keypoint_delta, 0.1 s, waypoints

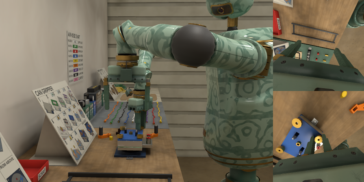R 18 294 1222, -1 100 0, 63 0 78, 23. L -29 152 891, -1 100 -1, 100 1 -5, 108. Base. Camera 384, 0 12 99, 100 0 0

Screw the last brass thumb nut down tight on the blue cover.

R502500501509500523491500472 L501501499500499504500500501 B500500500
